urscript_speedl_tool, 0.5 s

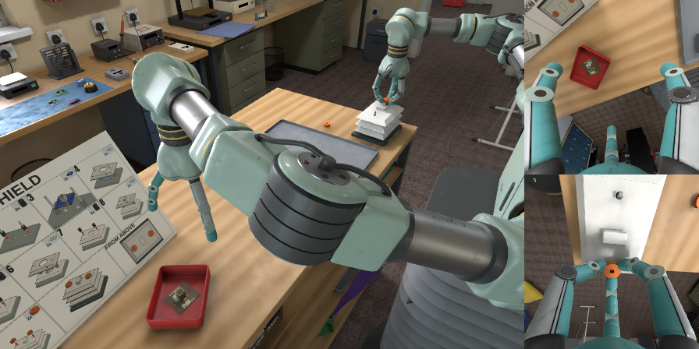R 401 546 1067, 0 100 0, -43 0 90, 20, tips 0 -18 146, 16 9 147, -15 9 146. L -144 435 460, 0 100 0, 54 0 84, 142, tips 0 82 147, 71 -41 147, -71 -41 147. Base. Camera 655, -3 62 78, 100 5 0

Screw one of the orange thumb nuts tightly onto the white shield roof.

speedl(in_tool([0.000, 0.000, 0.006, 0.00, 0.00, 0.86]), a=5) # right
rq_move(246) # right
set_thumb([0.000, 0.000, 0.000]) # right
set_index([0.000, 0.000, 0.000]) # right
set_middle([0.000, 0.000, 0.000]) # right
speedl(in_tool([-0.001, -0.001, 0.000, 0.00, 0.00, 0.00]), a=5) # left
rq_move(0) # left
set_thumb([0.000, 0.000, 0.000]) # left
set_index([0.000, 0.000, 0.000]) # left
set_middle([0.000, 0.000, 0.000]) # left
set_base([0.000, 0.000, 0.000])
